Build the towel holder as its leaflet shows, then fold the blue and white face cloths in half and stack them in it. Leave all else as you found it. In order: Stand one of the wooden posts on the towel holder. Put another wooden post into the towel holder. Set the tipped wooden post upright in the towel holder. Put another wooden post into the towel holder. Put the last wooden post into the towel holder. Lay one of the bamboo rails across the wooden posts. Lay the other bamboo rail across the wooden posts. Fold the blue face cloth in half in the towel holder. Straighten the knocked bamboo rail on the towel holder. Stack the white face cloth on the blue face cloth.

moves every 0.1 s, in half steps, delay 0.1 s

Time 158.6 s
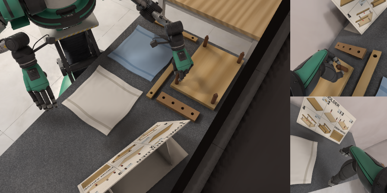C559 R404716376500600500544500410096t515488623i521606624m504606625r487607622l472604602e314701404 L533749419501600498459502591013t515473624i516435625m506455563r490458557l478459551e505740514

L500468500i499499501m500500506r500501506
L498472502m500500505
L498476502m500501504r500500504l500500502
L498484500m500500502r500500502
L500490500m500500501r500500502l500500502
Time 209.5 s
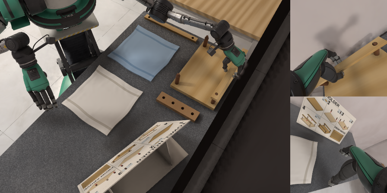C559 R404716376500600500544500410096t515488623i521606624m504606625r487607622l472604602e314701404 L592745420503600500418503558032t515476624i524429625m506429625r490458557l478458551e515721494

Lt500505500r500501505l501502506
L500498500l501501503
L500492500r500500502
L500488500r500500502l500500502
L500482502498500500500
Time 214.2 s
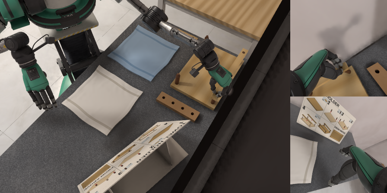C559 R404716376500600500544500410096t515488623i521606624m504606625r487607622l472604602e314701404 L572742391503600497419504558005t515464624i524444625m506444625r491460566l479461560e508719476

hold
L500522500t501493498i500502499m500502499r500500499l500500499
L500526500t501489496i499504498m500504498r500500497l500500497
L500530500t502486496i499505498m500505498l501500497
L502532500r500500497
L502534500r500500497l501499497
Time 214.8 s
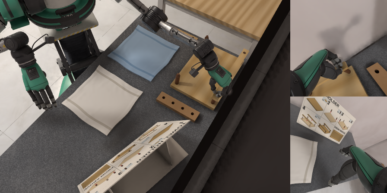C559 R404716377500600500544499410096t515488623i521606624m504606625r487607622l472604602e314701404 L572742392504600497418505558000t514460623i523445624m506448623r491460563l479461557e508719476

L504536500t502491497
L504536500t502492497r499500497
Lt502494498i500502500m500499500r499500497l500500498
Li500501500l500500498
Lr500499497l500500498
L504534500l500499498
L504526500
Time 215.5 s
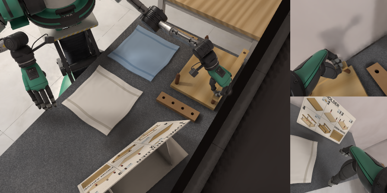C559 R404716377500600500544499410096t515488623i521606624m504606625r487607622l472604602e314701404 L572742392503600497418505558000t514459623i523447623m506447623r490459558l479460552e508719476

L504518500t502492498i500501500m500501500r500499499
L504506500
L504496502r500499499l500499499
L504484504t501495498r500499499
L509472511t500499499i499500500m500499500
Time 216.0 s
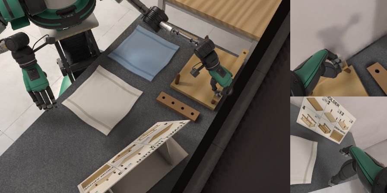C559 R404716376500600500544500410096t515488623i521606624m504606625r487607622l472604602e314701404 L572741392502600498418503558000t515457623i523447624m506447623r490458556l478458551e508718476

L520476529t500506502i500497502m500496502r500502510l501503509
L531490546l501503509
L544498559t500505502i501498501
L553496569r500500502l500500502
L553500572
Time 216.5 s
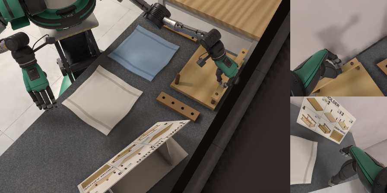C559 R404716376500600500544500410096t515488623i521606624m504606625r487607622l472604602e314701404 L581737404503600498418503558004t515462625i524444626m506444625r490460566l479461560e512718483

L553502572
L553502572
L551500573
L551500573
L553500574
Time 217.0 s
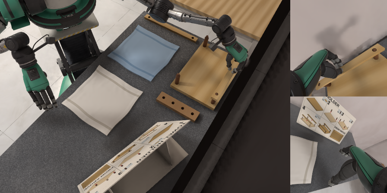C559 R404716376500600500544500410096t515488623i521606624m504606625r487607622l472604602e314701404 L595738423503600498419503558004t515463625i524444625m506444625r490460566l479461559e517718494

L555500574
L553498574
L549500571
L545500565
L538500554
